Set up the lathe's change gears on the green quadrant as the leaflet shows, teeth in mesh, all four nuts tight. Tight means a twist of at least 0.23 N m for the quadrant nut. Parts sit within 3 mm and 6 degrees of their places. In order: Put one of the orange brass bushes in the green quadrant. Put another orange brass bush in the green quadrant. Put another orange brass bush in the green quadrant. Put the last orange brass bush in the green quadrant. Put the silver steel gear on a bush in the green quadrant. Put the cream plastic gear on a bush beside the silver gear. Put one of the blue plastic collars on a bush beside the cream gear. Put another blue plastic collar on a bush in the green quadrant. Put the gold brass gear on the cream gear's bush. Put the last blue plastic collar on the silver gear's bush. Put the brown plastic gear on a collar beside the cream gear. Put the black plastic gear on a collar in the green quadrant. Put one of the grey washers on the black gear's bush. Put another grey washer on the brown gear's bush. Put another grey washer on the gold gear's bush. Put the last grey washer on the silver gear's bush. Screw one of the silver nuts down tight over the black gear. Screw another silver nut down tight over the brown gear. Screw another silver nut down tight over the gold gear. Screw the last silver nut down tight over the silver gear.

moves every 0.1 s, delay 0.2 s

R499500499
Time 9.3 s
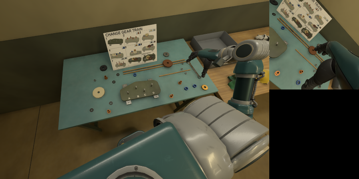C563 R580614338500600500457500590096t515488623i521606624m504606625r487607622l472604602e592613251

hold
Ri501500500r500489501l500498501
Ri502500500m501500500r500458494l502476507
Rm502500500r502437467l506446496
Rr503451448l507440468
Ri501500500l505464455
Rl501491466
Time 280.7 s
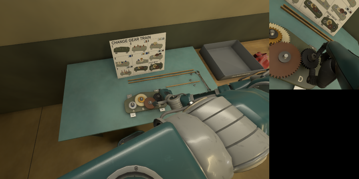C563 R544677316500600499490501599020t517523607i516574609m507544565r490542558l478541552e607573286

R494499486i500499499m500501504r500501503l500500503
R491500488r500500502
R490501492i500497500r500500502l500500502
R489501497i500498501
R489502501i500498501
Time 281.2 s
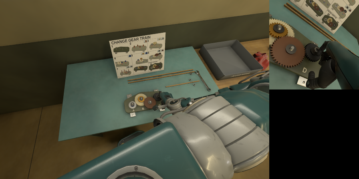C563 R543677311500600500490500600029t516517607i516579606m507544574r490541564l478539558e607574286

R490502506i500499502r500499501
R492502509
R494502511
R497502512i499503503
R501502511
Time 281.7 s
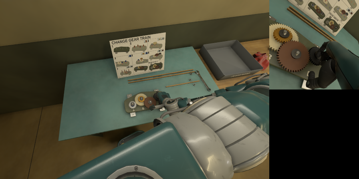C563 R539677312500600500490500600026t516517607i517574606m507544574r490540566l478539559e607577286

R505502509i499504502
R507501506
R509500503i499502500
R509500500
R509500497i499499499
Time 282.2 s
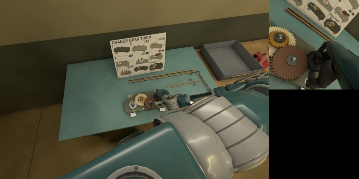C563 R540678317500600499489501599028t516517607i516578609m507544574r490540566l478539559e607577286

R508500495i500498499
R506500493i500497499
R503499491i500497499
R501499489i500497499
R498500486i500496499
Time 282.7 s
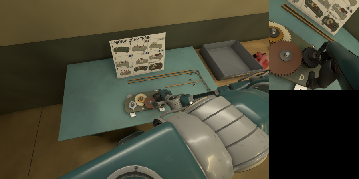C563 R544678316500600499490501599029t516517607i516579608m507544574r490540566l478539559e607573287

R496500486i500495499
R492500489i500496499
R490500493
R488501497
R489502502
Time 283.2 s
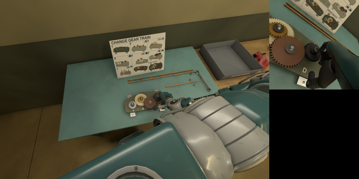C563 R544678311500600500490500600027t516517607i516576607m507544574r490540566l478539559e607574286

R490502507i499501501
R492502511i499503502
R495503513i499504502
R498503513i498505502
R502502511i498506502
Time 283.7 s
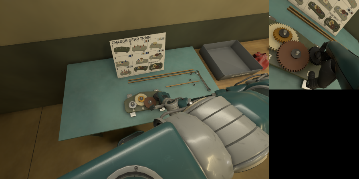C563 R539677313499600500490500599025t516517607i517572606m507544574r490540566l478539559e607577286

R506501509i498506502
R509500506i498505501
R510500504
R506500500i499501500
Ri500498500
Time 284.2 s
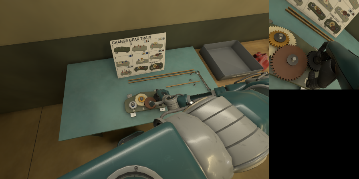C563 R540678317500600499489501599029t516517607i516579608m507544574r490540566l478539559e607577286

R499499499
Ri500497500
Ri500496499
Ri500496499
R501500498i500496499
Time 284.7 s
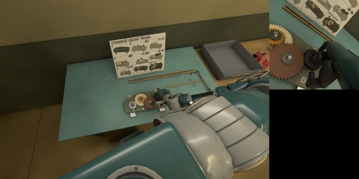C563 R541678317500600499490501599030t516517607i515580609m507544574r490540566l478539559e607575287

R504500496501500499500i500496499
R507500493
R506500491i500496499
R503500488
R500501484i500495498
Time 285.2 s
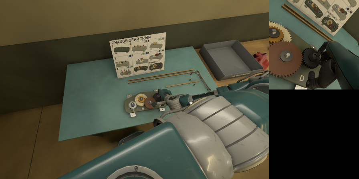C563 R544678316501600500490500600029t516517607i516578608m507544574r490540566l478539559e607574286

R496501483
R490500486i500496499
R486500491
R483500497
R485502506
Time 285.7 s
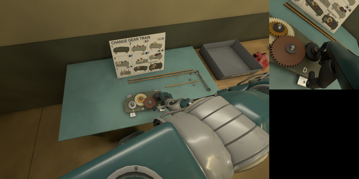C563 R543678311501600501491499600026t516517607i516574606m507544574r490540566l478539559e607575286

R488502513499499500500i499502501
R494502517
R500502517i499503501
R505500512i499503501
R509500504
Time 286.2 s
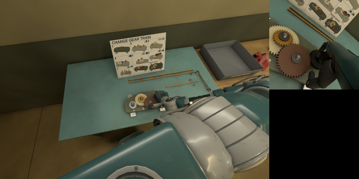C563 R538678315500600500489500599026t516517607i516574607m507544574r490540566l478539559e606579285

R511499498
R512500496
R509500494
R507500491
R504500487i500497499
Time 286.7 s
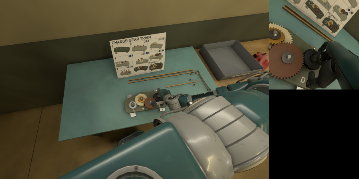C563 R542678317500600500489500599029t516517607i516579608m507544574r490540566l478539559e607575286

R501500484
R496500483i501495499
R490500485
R486500491
R483500498e496510502
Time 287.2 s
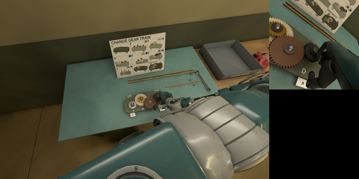C563 R544678311500600500490500600028t516517607i516576607m507544574r490540566l478539559e607574285

R485501506
R488502513
R494502516i499503502
R499502517
R504500512i499504501
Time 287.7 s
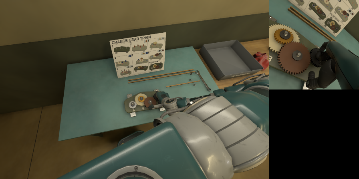C563 R538678313500600500490500599026t516517607i517573606m507544574r490540566l478539559e607578286

R509499504
R511499498
R512499495
R509500493i500498500
R506500491
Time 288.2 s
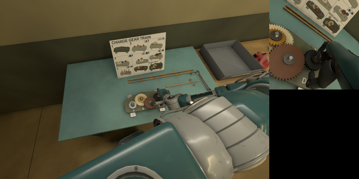C563 R542678317500600500489500599029t516517607i516579608m507544574r490540566l478539559e607576287

R503500488i500496499
R500500484
R495500483i501495499
R490500485i500495499
R486500492i500497500
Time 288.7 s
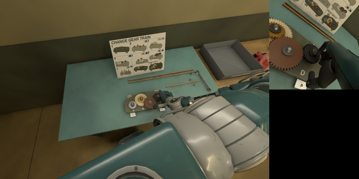C563 R544678312501600500490500599029t516517607i516578608m507544574r490540566l478539559e607573286

R484501499
R485501507
R488502513i499502501
R493503516i499503501
R499502517i499504501
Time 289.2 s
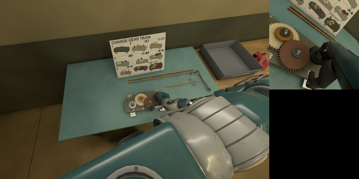C563 R539677312500600500490500599025t516517607i517572606m507544574r490540566l478539559e607578286

R504500512i499503501
R509499505
R509499499i499502500
Ri500501500
hold
